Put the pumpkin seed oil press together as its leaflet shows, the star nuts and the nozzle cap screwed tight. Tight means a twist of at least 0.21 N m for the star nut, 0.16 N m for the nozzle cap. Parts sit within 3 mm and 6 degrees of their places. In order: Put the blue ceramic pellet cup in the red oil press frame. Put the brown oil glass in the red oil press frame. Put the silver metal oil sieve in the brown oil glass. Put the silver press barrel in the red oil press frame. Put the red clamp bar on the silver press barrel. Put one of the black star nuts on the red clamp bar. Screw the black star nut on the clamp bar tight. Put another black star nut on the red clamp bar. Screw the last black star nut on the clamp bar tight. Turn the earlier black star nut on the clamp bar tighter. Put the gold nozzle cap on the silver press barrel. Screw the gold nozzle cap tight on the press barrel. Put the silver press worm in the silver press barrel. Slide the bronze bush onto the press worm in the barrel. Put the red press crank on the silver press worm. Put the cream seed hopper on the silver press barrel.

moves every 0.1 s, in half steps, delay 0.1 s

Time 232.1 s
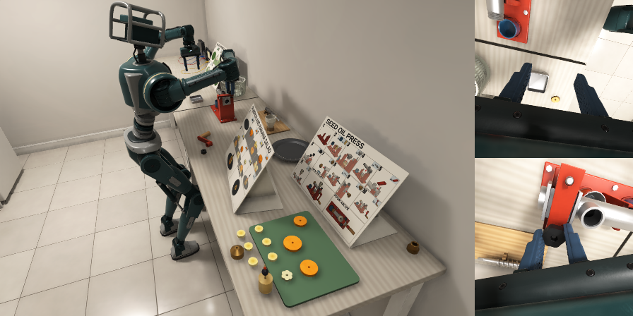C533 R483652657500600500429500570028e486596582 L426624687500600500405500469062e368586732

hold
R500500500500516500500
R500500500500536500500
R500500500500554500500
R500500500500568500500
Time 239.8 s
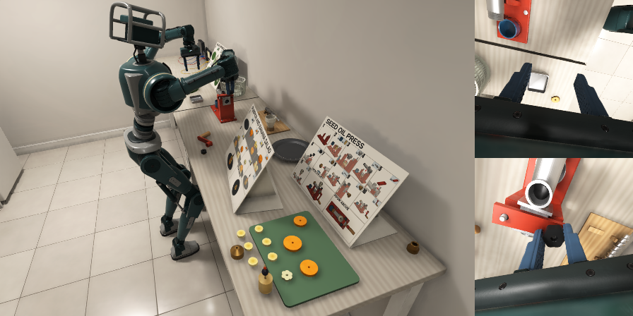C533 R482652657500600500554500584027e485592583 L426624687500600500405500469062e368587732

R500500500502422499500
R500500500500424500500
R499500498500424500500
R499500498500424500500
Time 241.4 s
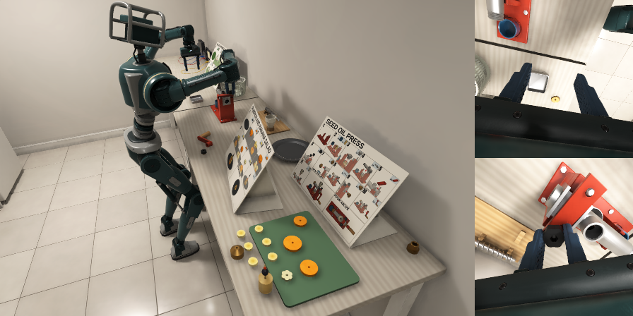C533 R483652658500600500408500538027e486598582 L426624687500600500405500469062e368586732

hold
hold
hold
hold
R500486500
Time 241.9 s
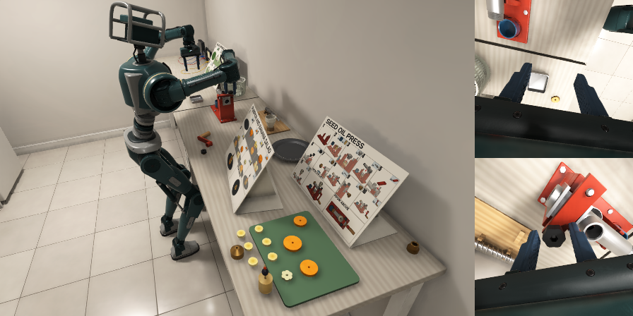C533 R483652658500600500408500538042e486598582 L426624687500600500405500469062e368586732

R500472500500500500504
R500456500
R499446498
R499452498
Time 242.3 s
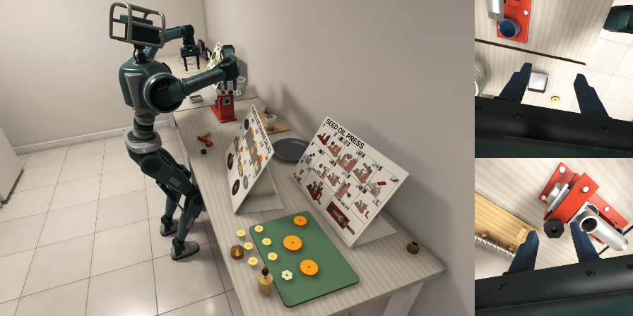C533 R483645657500600500408499538046e486595582 L426624687500600500405500469062e368586732

R500464500
R500482500
R500494500499500498505e496490501
hold
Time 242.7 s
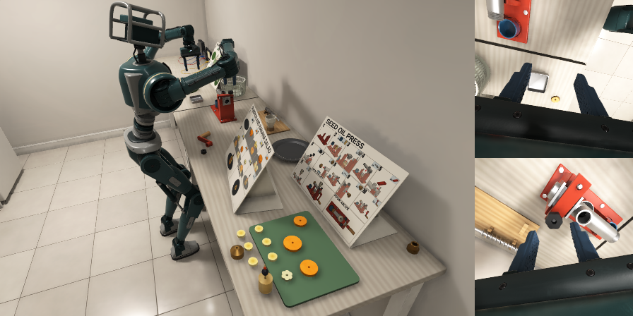C533 R483638657500600500408500538046e485592582 L426624687500600500405500469062e368586732

hold
R500500500501500502497
hold
hold
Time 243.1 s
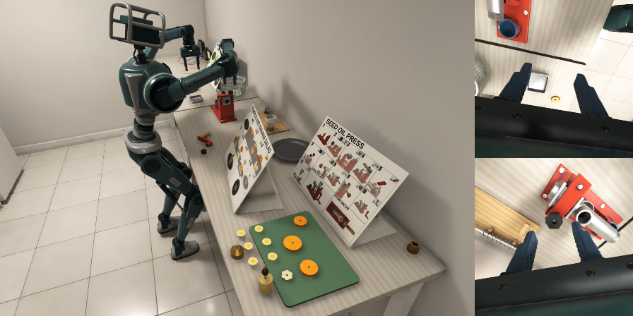C533 R483638657500600500408500538051e484591582 L426624687500600500405500469062e368587732

hold
B496502496
B484506485
B470511472
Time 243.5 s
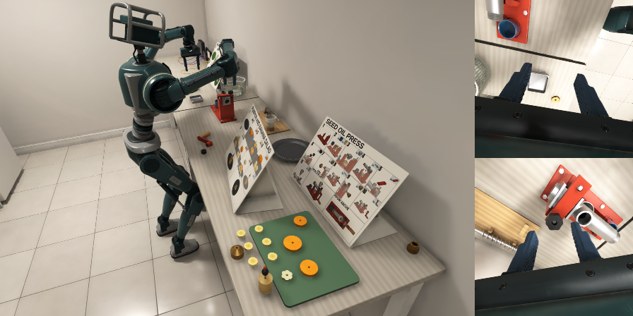C533 R482639656499600500408499539048e484591581 L425624687500600500405500470062e368587732

B460516462
B457517458
B461515462
B472511473
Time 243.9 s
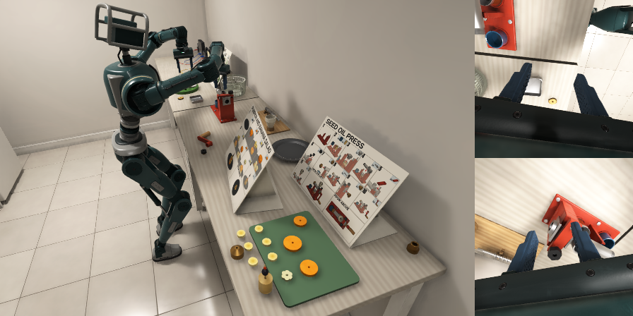C533 R470638643500600500412500548048e464591568 L417624679500600500402500479062e365587730

R503502500 B487505488
hold
hold
hold
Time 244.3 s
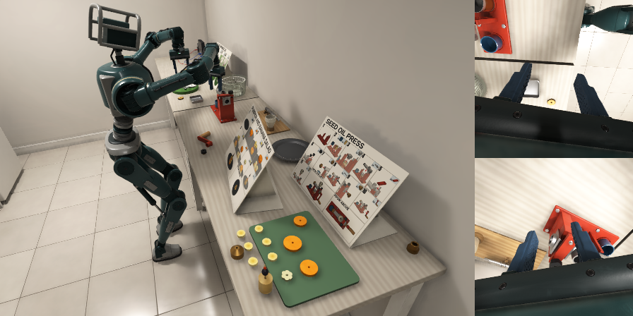C533 R464639637500600501415500552048e454591562 L413624676500600500401500484062e363587729

hold
hold
hold
R496506481500504500500
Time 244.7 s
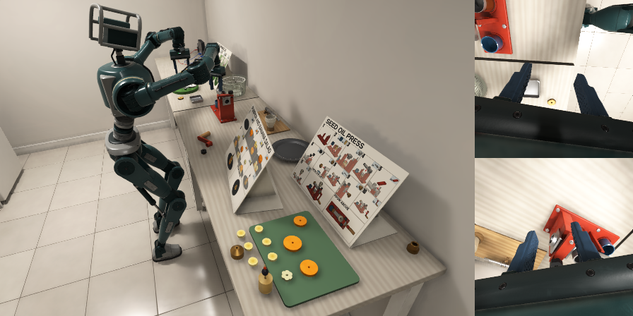C533 R464639637500600500415500552048e454591562 L413624676500600500401500484062e363587729

R489510458500508500500
R487512435500510500500
R483514420500514500500
R480518413500514500500
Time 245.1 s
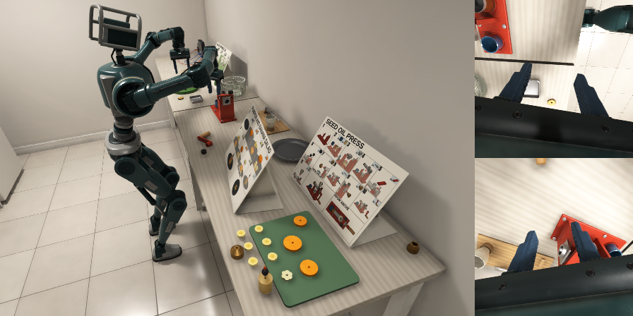C533 R462640628500600501417500556048e455592553 L413624676500600500401500484062e363587729

R476520411498514501500
R477520412498516501500
R480518416498516501500e481508417
R481522414498516501500
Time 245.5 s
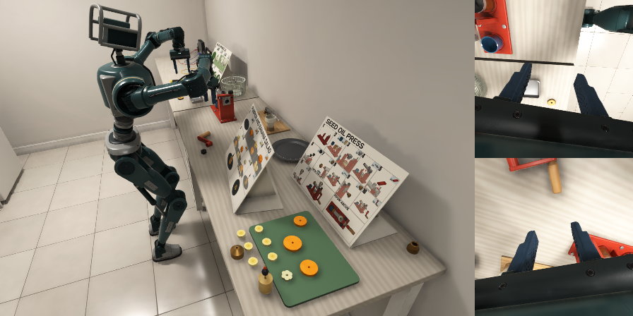C533 R457645607500600501426500567048e453594534 L413624676500600500401500484062e363587729

R481528414498514501500
R484542422498514501500
R489552431500516500500
R490558433500516500500
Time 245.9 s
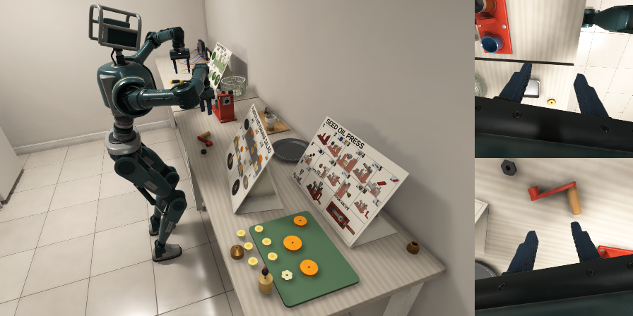C533 R453653589500600500434500575048e447599515 L413624675500600500401500484062e363587729

R490560430498514501500
R490562430498514501500
R491562434500516500500
R489562436500516500500
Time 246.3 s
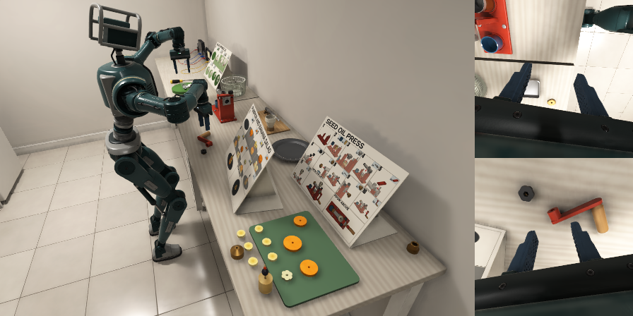C533 R451667573500600500443500582048e438607501 L413624675500600500401500484062e363587729

R489560436500514500500
R491550447499512498500
R494534465499508498500
R497516482
